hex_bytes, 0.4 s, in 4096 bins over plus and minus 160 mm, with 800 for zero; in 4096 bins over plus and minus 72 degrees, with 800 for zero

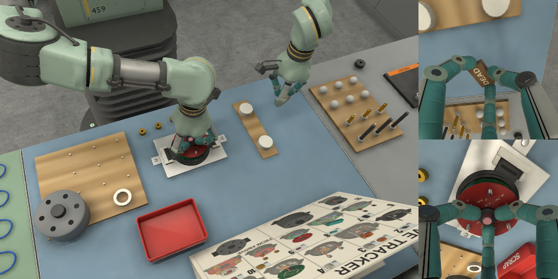R 8 674 391, 1 100 0, 39 0 -92, 21, tips 0 -20 132, 16 9 132, -16 9 132. L 255 640 538, 0 100 0, -70 1 72, 27, tips 0 7 146, 26 -12 148, -26 -11 148. Base. Camera 721, 7 86 51, 100 -8 0

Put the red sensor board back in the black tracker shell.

800800800800800800C3E8007D780283D8227FF7C4815800800800800800800800EB6800800800800800800800800800800800800
